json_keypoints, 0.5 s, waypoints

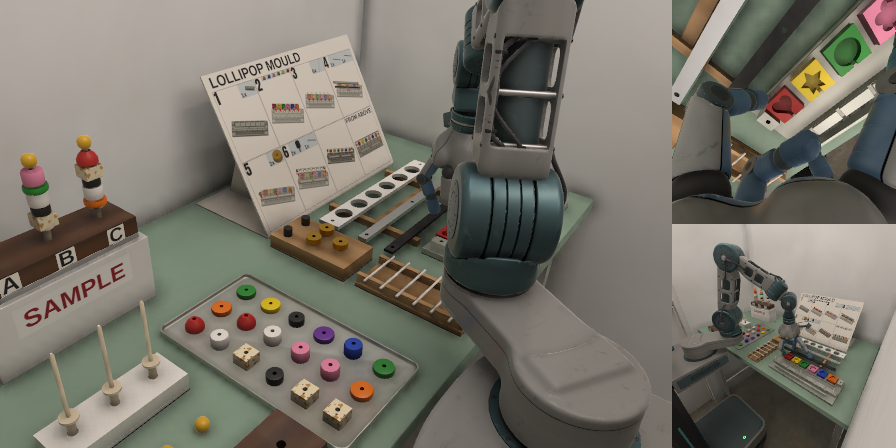R 368 -337 922, 0 0 -100, -100 2 0, 55, tips 0 -37 157, 126 0 136, 0 37 158, 23 0 99. Base. Camera 5 511 1434, 50 -69 -52, -79 -61 4
{"arm": {"points": [367.8, -336.3, 1041.9, 405.1, -337.4, 921.9, 330.4, -336.2, 921.9], "thumb": [0.0, -36.9, 157.4], "index": [125.8, 0.0, 135.9], "middle": [0.0, 36.7, 157.7], "ring": [23.3, 0.0, 99.2]}, "base": [0.0, 0.0, 0.000]}

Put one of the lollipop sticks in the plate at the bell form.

{"arm": {"points": [368.8, -330.2, 1048.1, 407.5, -324.7, 928.1, 330.1, -336.6, 928.1], "thumb": [0.0, -38.9, 157.5], "index": [123.8, 0.0, 137.9], "middle": [0.0, 38.7, 157.7], "ring": [-114.3, 0.0, 145.7]}, "base": [-0.1, 0.0, 0.000]}
